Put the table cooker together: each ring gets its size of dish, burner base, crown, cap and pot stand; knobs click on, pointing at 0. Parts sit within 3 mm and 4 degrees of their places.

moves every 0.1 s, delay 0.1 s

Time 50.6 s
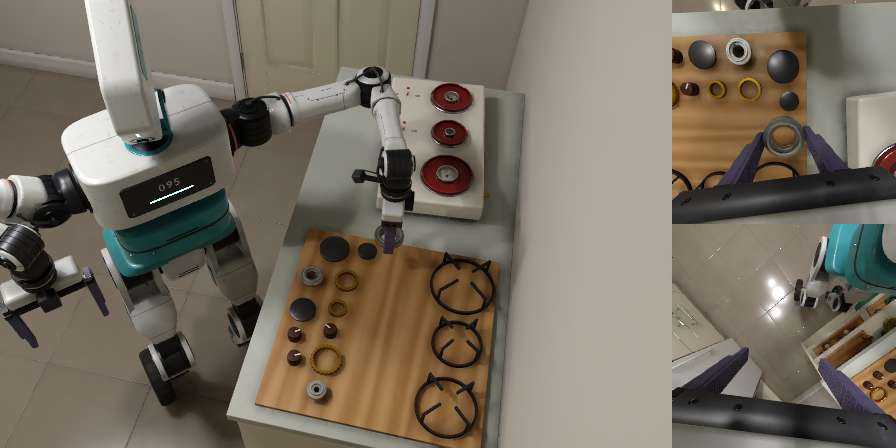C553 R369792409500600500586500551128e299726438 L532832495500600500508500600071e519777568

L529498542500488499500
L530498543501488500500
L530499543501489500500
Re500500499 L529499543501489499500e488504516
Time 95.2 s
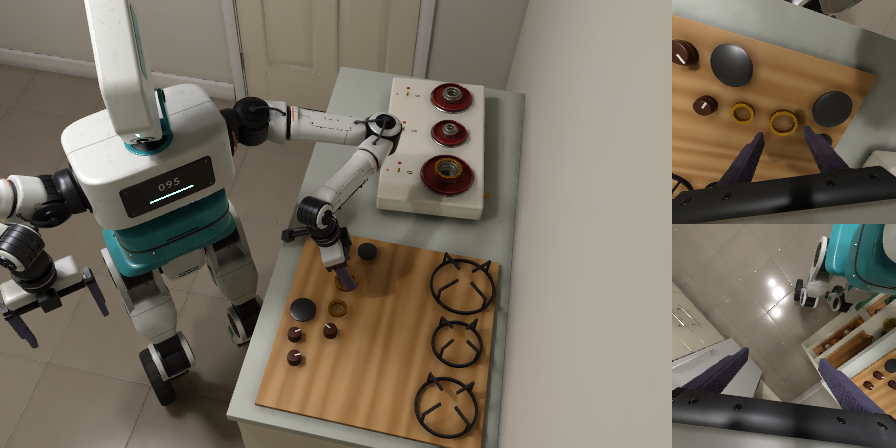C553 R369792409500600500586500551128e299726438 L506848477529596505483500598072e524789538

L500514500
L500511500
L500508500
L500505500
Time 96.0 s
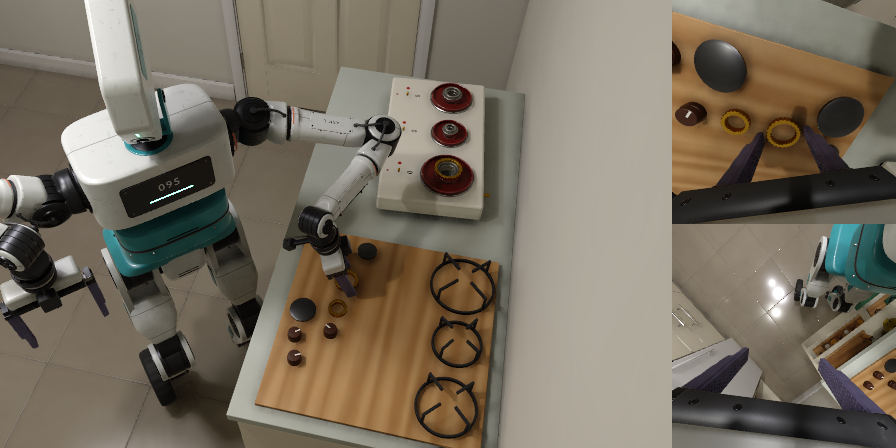C553 R369792409500600500586500551128e299726438 L506855477529596505482500598072e524791539

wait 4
L500500500500500500491
hold
hold
L500491501
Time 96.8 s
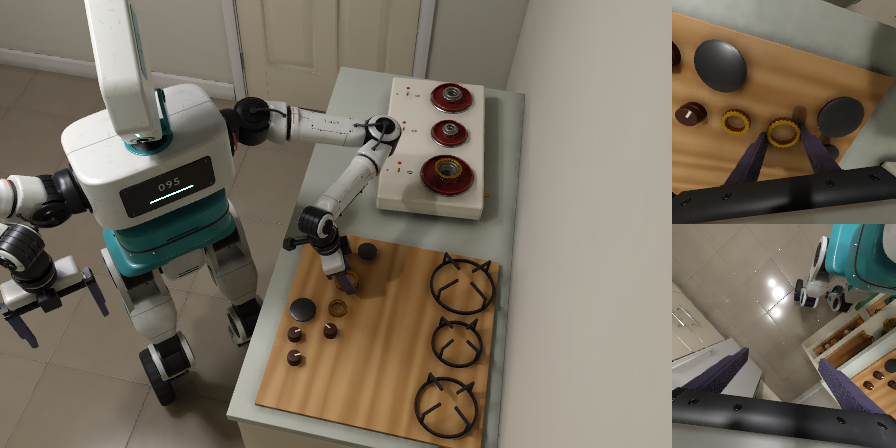C553 R369792409500600500586500551128e299726438 L506856477529596505482500598059e524791539

L502481503
L508477511500499500500
L516477521500498500500
L523481532500497500500
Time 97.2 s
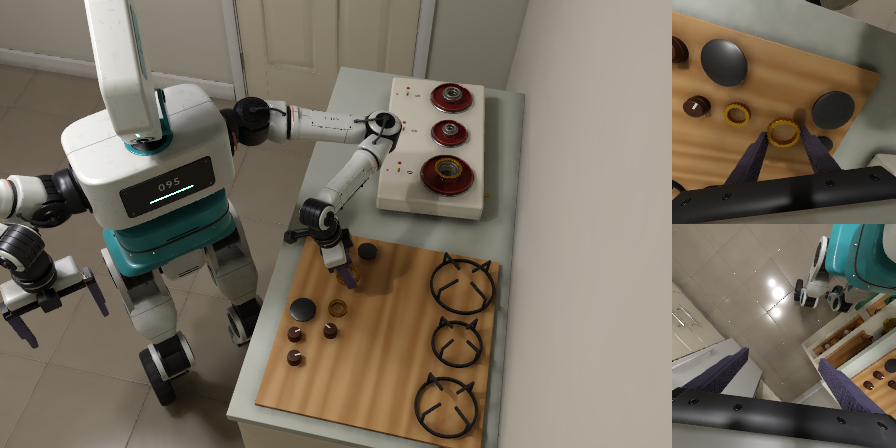C553 R369792409500600500586500551128e299726438 L507849479529596505482500598059e524788542

L528485540500495500500
L530487543500494500500
L529488544501494500500
L528488544501494500500
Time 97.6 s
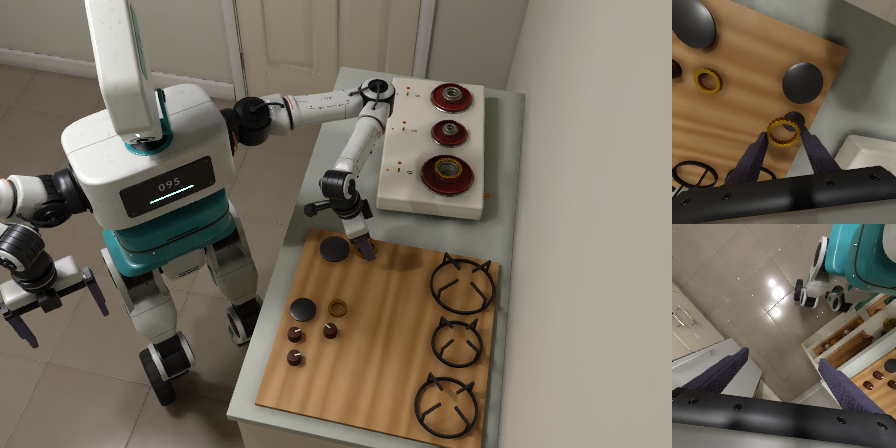C553 R369792409500600500586500551128e299726438 L519842495528596506476501597059e520780564

L528487544500493499500
L528487544500493499500
L527487545501493500500e473490533
L527487545501493500500e473492529
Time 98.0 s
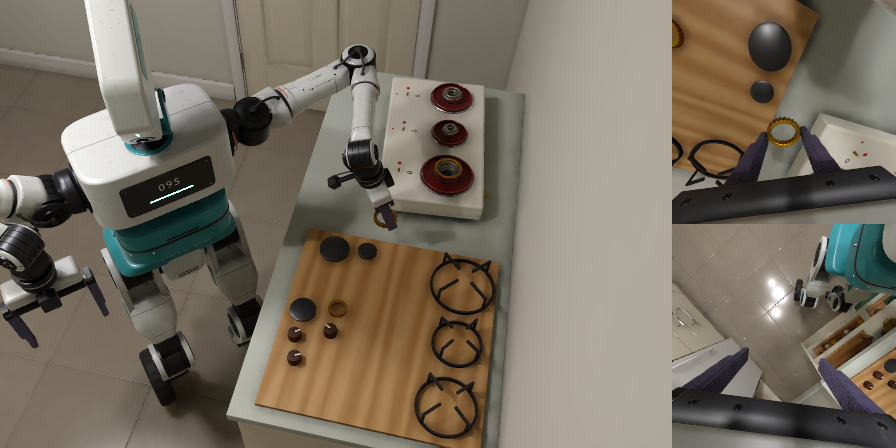C553 R369792409500600500586500551128e299726438 L532836515528596509466501594059e509772584

L526487545501492500500e474493526
L525487546500492499500e474493522
L525488546500492499500e476495519
L525488546501492500500e480496515
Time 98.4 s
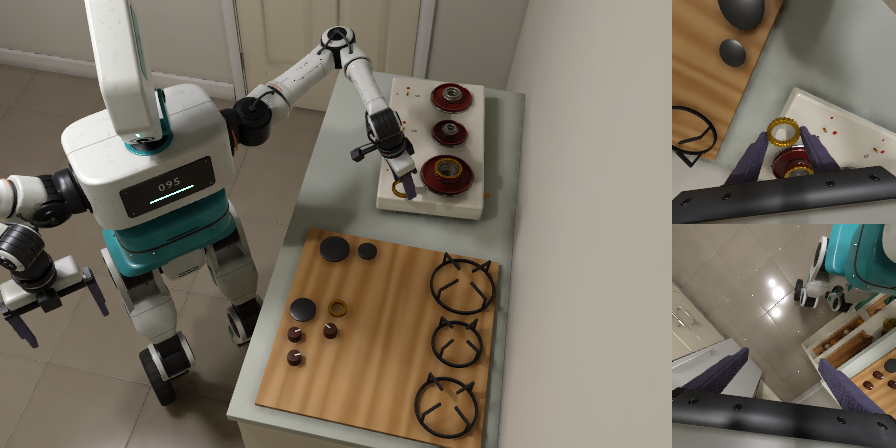C553 R369792409500600500586500551128e299726438 L543831535526596512455500590059e497769596

L524488547501492500500e482495512
L523492548501492499500e484497510
L523496548501492499500e487499508
L523499548500492499500
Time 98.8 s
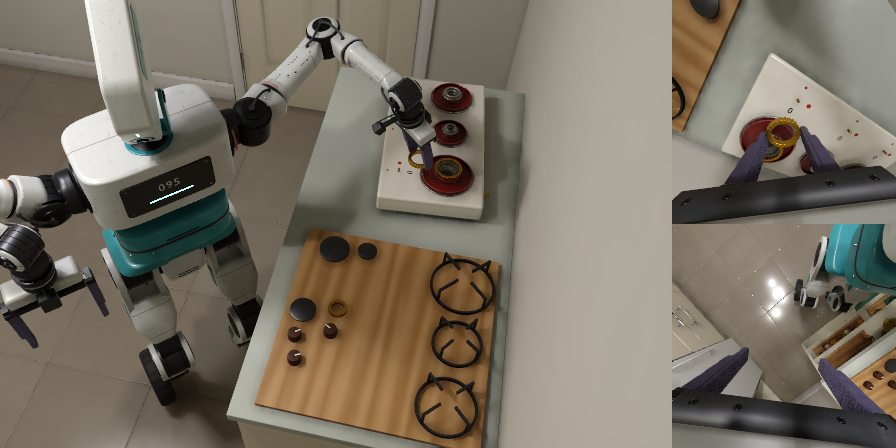C553 R369792409500600500586500551128e299726438 L554826556524596516445500583059e488768602

L522500548500492500500
L521500549501493500500
L521500549501493499500e497502502
L520501550501493499500
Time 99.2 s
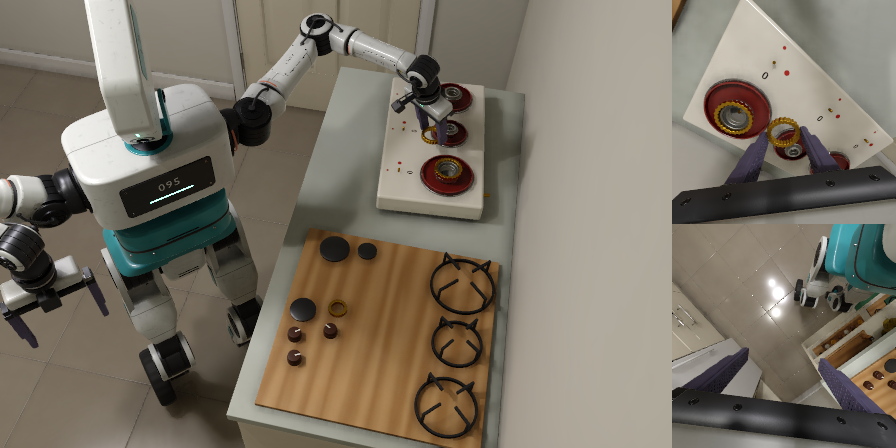C553 R369792409500600500586500551128e299726438 L564826578521596518436500576059e485767604

L520501550501493499500
L519501550501493499500
L519501549501493499500
L519501550501494500500e513506492
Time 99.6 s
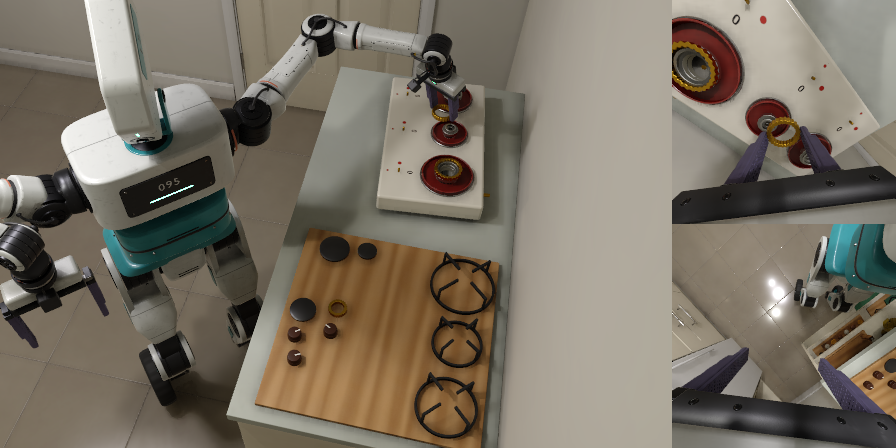C553 R369792409500600500586500551128e299726438 L573827600520596521428500569059e486767603

L518501549501495499500
L515502543501495499500
L513504536501496499500
L510508524
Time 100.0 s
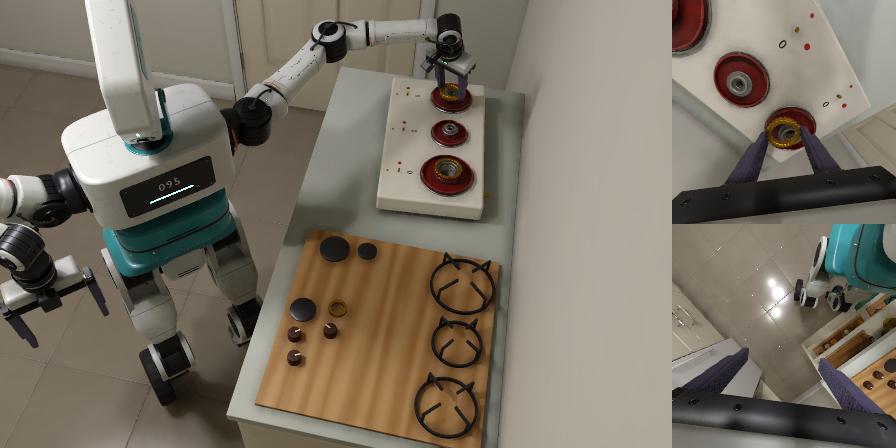C553 R369792409500600500586500551128e299726438 L579827619518596522422500563059e493769599

L506512513
L503508505
hold
L500500499
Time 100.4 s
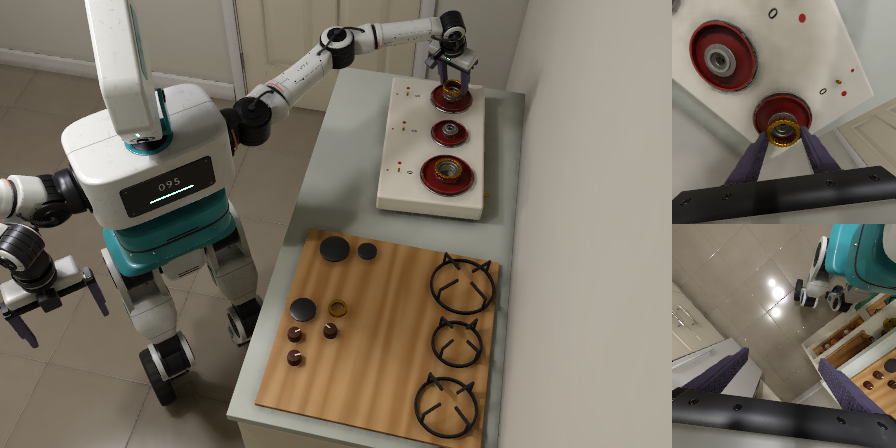C553 R369792409500600500586500551128e299726438 L583831629518596523421500561059e497771596

hold
hold
L500503499
L500506499
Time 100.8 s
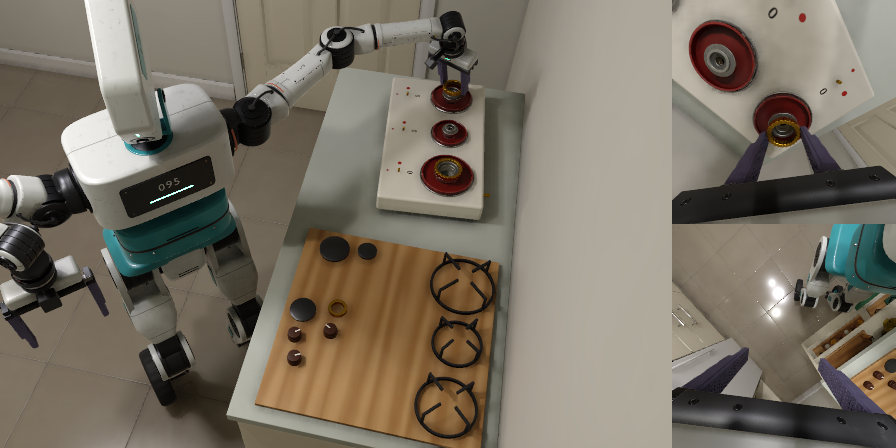C553 R369792409500600500586500551128e299726438 L583832629518596523421500561059e497771596

L500506499
L500505499
L500504500
L500503500
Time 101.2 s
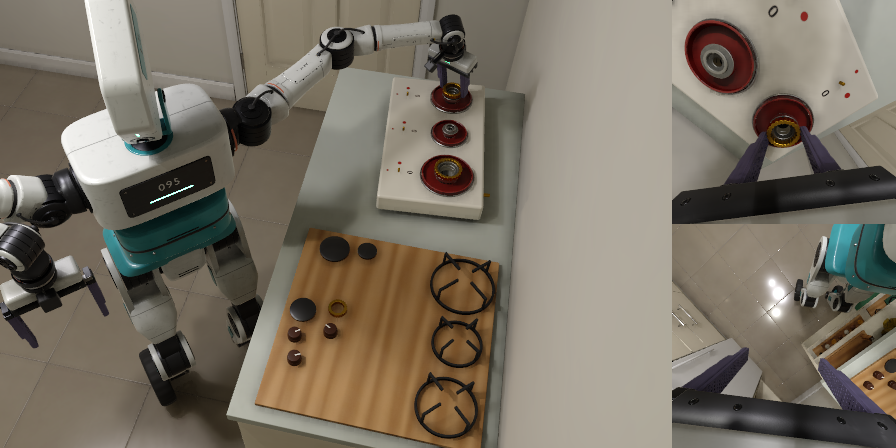C553 R369792409500600500586500551128e299726438 L583834629518596523421500561059e497772596

L500502500
L500502500
hold
hold
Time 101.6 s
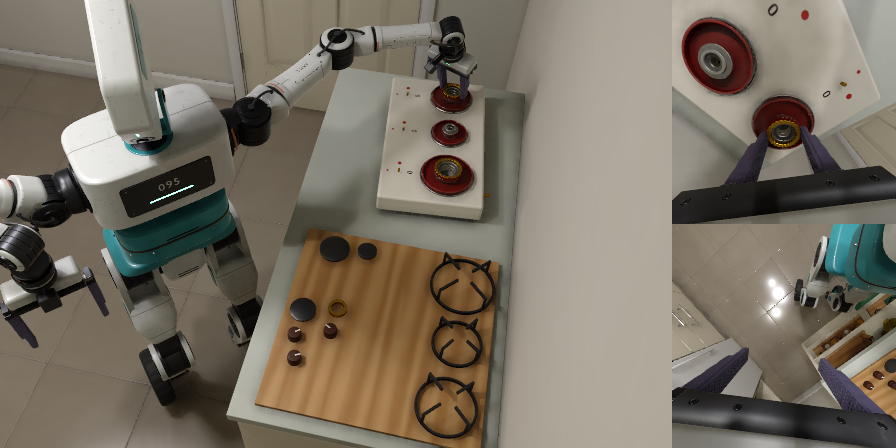C553 R369792409500600500586500551128e299726438 L583835629518596523421500561059e497772596

L500501500500500501515
L500501500500500500513
hold
hold
